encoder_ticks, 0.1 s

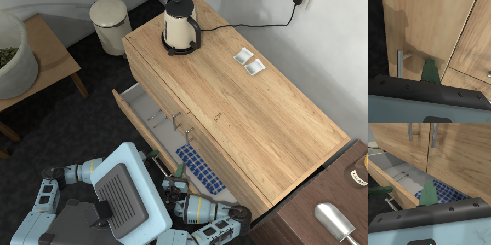R joints 100 54 -94 141 -25 -97 -103, 547 -226 241, 96 -14 -26, -6 -95 32, 0. L joints 102 21 -89 94 -1 -34 -24, 639 -79 135, 64 -64 -42, 30 -30 91, 0. Torso joints 55. Camera 121 -319 1767, 39 6 -92, 12 -99 -2
3183,2657,977,3648,1764,949,871,0,3207,2282,1034,3122,2038,1663,1776,0,55

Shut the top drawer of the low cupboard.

3183,2658,976,3646,1764,953,873,0,3236,2199,1029,2996,2069,1709,1769,0,55
